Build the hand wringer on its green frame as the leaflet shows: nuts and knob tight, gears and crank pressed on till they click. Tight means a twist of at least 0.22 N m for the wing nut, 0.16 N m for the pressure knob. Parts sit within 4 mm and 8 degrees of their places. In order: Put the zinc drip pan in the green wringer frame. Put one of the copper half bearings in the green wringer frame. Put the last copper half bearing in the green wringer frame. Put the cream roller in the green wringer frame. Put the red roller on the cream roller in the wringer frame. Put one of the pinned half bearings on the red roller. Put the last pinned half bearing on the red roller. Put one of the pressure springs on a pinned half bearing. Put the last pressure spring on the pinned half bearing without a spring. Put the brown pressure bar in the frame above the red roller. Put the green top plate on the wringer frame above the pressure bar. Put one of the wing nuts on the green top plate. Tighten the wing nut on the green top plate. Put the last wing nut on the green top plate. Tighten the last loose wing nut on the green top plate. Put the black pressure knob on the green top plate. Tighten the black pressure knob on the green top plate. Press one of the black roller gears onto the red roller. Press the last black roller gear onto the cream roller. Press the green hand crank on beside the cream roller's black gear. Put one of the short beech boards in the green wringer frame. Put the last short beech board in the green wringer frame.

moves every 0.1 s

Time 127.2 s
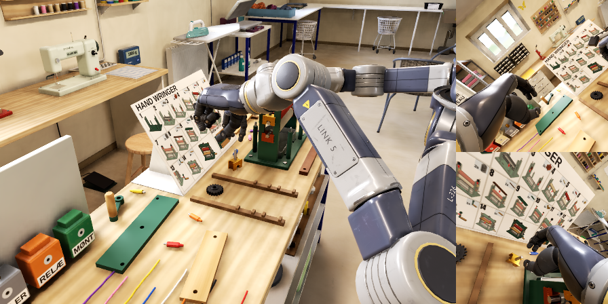C528 R506618506500600501428500570026t515526625i524567625m506567625r490540566l479539560e603571501 L493570410467591527570543443024t515473624i523434625m506433625r490460566l479461560e551573316

R503499501 L503499502
R503500502
hold
hold
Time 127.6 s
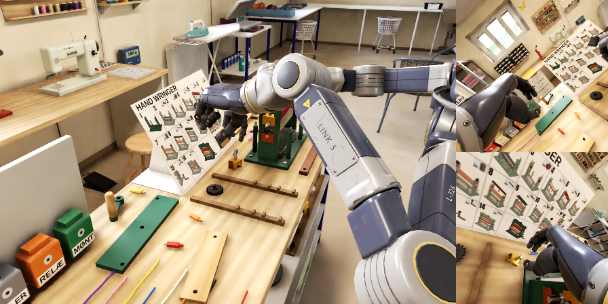C528 R506618506500600501428500570026t515526625i524567625m506567625r490540566l479539560e604572501 L493570410467591527570543443024t515473624i523434625m506433625r490460566l479461560e551573316

hold
R502511499499500500500
R503523499
R502524500
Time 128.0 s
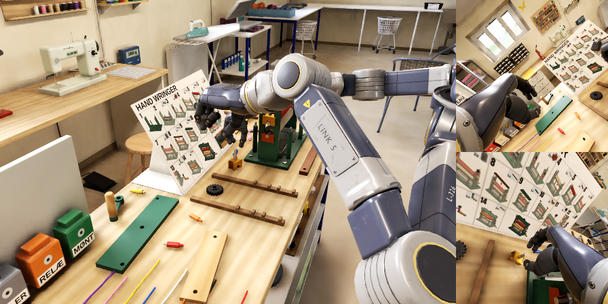C528 R506625506501600500428500570026t515526625i524567625m506567625r490540566l479539560e604574501 L493570410467591527570543443024t515473624i523434625m506433625r490460566l479461560e551573316

R501519500500500501500
R502514500
R502508500
R502503500
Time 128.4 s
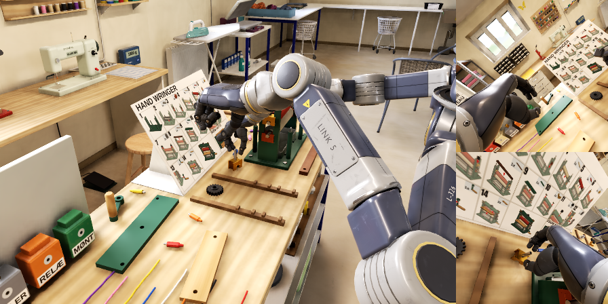C528 R506630506500600500428500570026t515526625i524567625m506567625r490540566l479539560e605578500 L493570410467591527570543443024t515473624i523434625m506433625r490460566l479461560e551573316

hold
hold
Rt500505500i500496500m500497501
Rt500506500i500495500m500496501
Rt500506500i500495500m500495500
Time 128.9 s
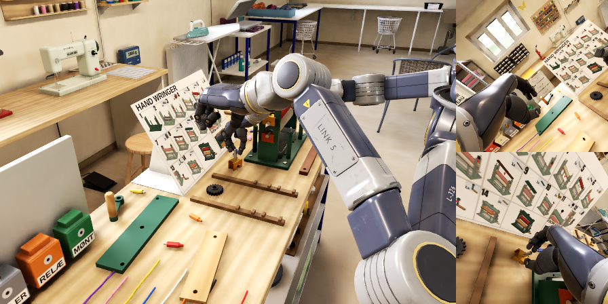C528 R506630506500600500428500570018t515531625i524563625m506564626r490540566l479539560e605578500 L493570410467591527570543443024t515473624i523434625m506433625r490460566l479461560e551573316

Rt500505500i500495500m500494500
Rt500505500i500495500m500494500
Rt500505500i500495500m500495500
Rt500505500i500495500m500494500
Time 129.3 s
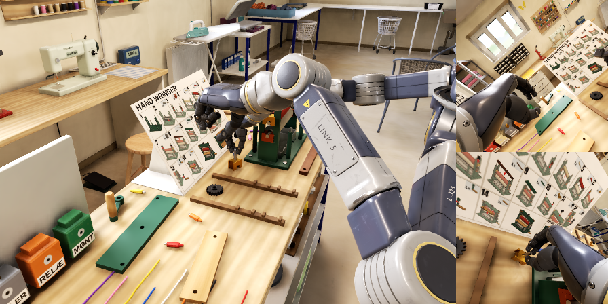C528 R506630506500600500428500570006t515537625i524558626m506558626r490540566l479539560e605578500 L493570410467591527570543443024t515473624i523434625m506433625r490460566l479461560e551573316

Rt500505500i500495500m500494500
Rt500506500i500497500m500494500
Rt500503499i499498499m500499499l500500499
Rt501505497i499497498m500500498r500500498l501500498
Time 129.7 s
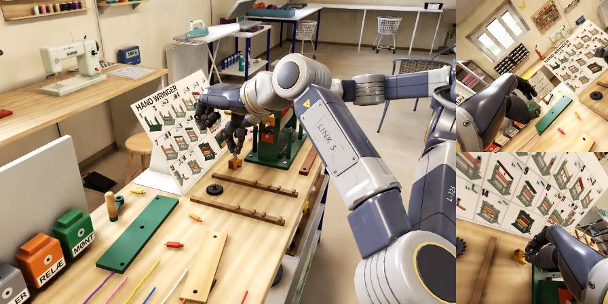C528 R506630506500600500428500570000t515539625i524556626m506553626r490540566l478539559e605578500 L493570410467591527570543443024t515473624i523434625m506433625r490460566l479461560e551573316

Rt501507497i499495498m500498498r500500497l501500497
Rt501507498i499494499m500497499r500500497
Rr500500497l500500498
hold
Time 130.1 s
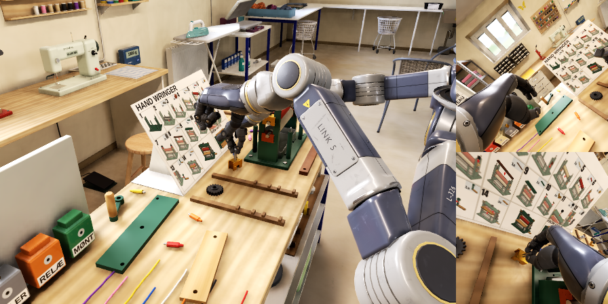C528 R506630506500600500428500570000t515540625i524555626m506552625r490540562l479539556e605578500 L493570410467591527570543443024t515473624i523434625m506433625r490460566l479461560e551573316

Rt501507498r500501498l500501498
hold
Rr500501498
Ri499494498l500501499
Rt501508498
R502495500m500499500
R502488500i499495498m500497499l500500499
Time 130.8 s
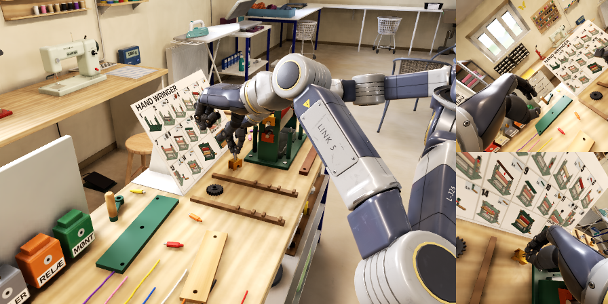C528 R507630506500600500428500570000t515541625i524554626m506552625r490541560l478541554e605578500 L493570410467591527570542443024t515473624i523434625m506433625r490460566l479461560e551573316

R502479500e498488503
R502473500
R502470500
R502473500
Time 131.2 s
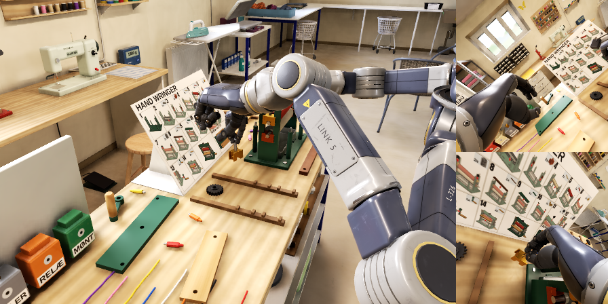C528 R507620506500600500428500570000t515541625i525554626m506552625r490541559l478541553e604572502 L493570410467591527570543443024t515473624i523434625m506433625r490460566l479461560e551573316

R502483500
R501494500
hold
R502498500
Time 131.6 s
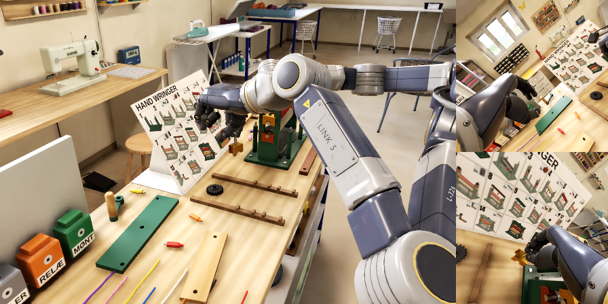C528 R506616506500600500428500570000t515541625i525554626m506551625r490541559l478541553e604571502 L493570410467591527570542443024t515473624i523434625m506433625r490460566l479461560e551573316

R502498500
R503495501
R505477504500503500500
R508458508500505500500
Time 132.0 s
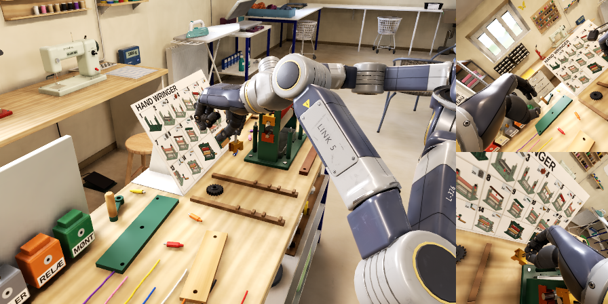C528 R507612507500600500430500571000t515541625i525554626m506551625r490541559l478541553e604569502 L493570410467591527570542443024t515473624i523434625m506433625r490460566l479461560e551573316

R510450509500506500500e500474504
R510449510500506500500e499472502
R510449510500506500500e497472500
R510450509500507500500e498472497
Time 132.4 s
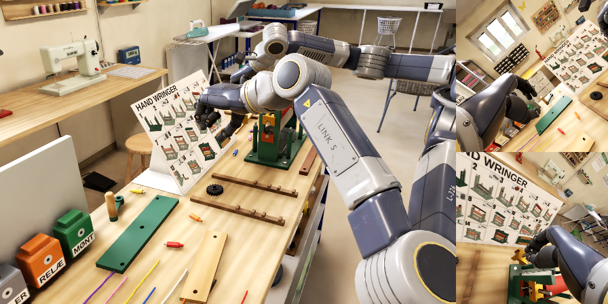C528 R511589511500600500436500577000t515542625i525554626m506551625r490541559l478541553e604557504 L493570410467591527570543443024t515473624i523434625m506433625r490460566l479461560e551573316

R510449509500507500500e496470494
R510449509500506500500
R511450511500506500500
R513452513500508500500
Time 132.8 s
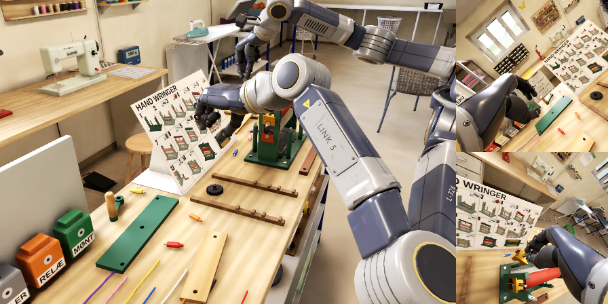C528 R514567516500600500445500583000t515542625i525554626m506551625r490541559l478541553e603545502 L493570410467591527570542443024t515473624i523434625m506433625r490460566l479461560e551573316

R517456519500510500500
R522462525500512500500
R529474532500515500500
R533485537500517500500
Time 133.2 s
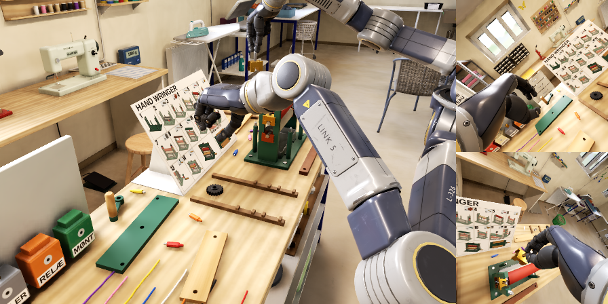C528 R523551526499600499461500592000t515542625i525554626m506551625r490541559l478541553e605535500 L493570410467591527570543443024t515473624i523434625m506433625r490460566l479461560e551573316

R534493539500517500500e513493513
R534497539501517500500e514495514
R534499538501517500500e514498513
R534501538500517500500
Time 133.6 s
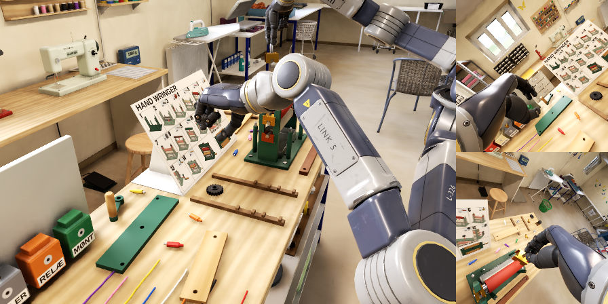C528 R537550544499600500487500599000t515542624i525554626m506551625r490541559l478541553e612533507 L493570411467591527570542443024t515473624i523434625m506433625r490460566l479461560e551573316

R533503537500518500500
R532506535500518499500
R529511532500517499500
R527515530500517500500
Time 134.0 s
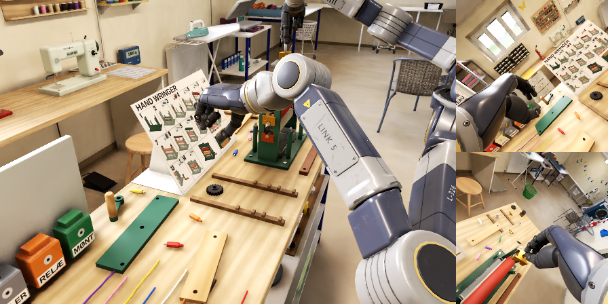C528 R551553560500600500514500599000t515542624i525554626m506551625r490541559l478541553e616534511 L493570410467591527570543443024t515473624i523434625m506433625r490460566l479461560e551573316

R524519527500517500500
R520522522501515500500
R513525513501509500500
R507524505
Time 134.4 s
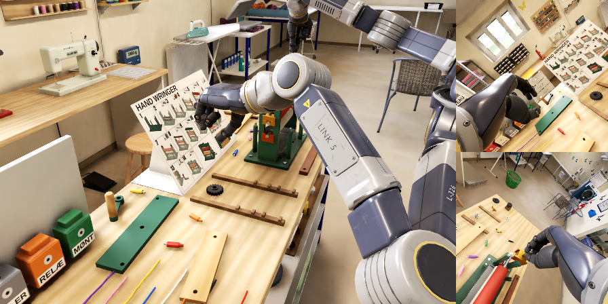C528 R558563570500600500535500594000t515542624i525554626m506551625r490541559l478541553e617539514 L493570410467591527570542443024t515473624i523434625m506433625r490460566l479461560e551573316

R503517500500501500500
R502509499
R502503499
R502500499
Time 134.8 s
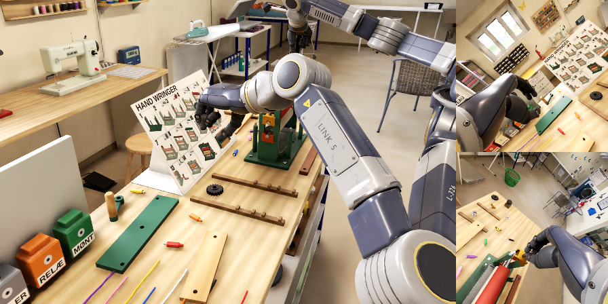C528 R559569570500600500536500593000t515542624i525554626m506551625r490541559l478541553e619543516 L493570410467591527570542443024t515473624i523434625m506433625r490460566l479461560e551573316

hold
hold
R502501500
R502502501500501500500
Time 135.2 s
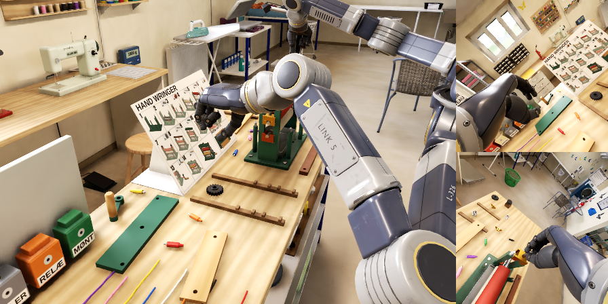C528 R559569570500600500535500594000t515542624i525554626m506551625r490541559l478541553e619543516 L493570410467591527570543443024t515473624i523434625m506433625r490460566l479461560e551573316

R502502501
R501501499
hold
hold
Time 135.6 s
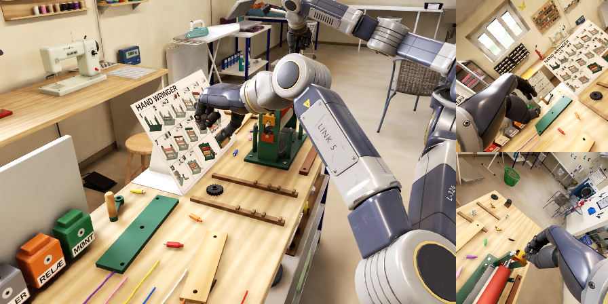C528 R559570570500600500536500593000t515542624i525554626m506551625r490541559l478541553e618544516 L493570410467591527570542443024t515473624i523434625m506433625r490460566l479461560e551573316

hold
hold
hold
hold
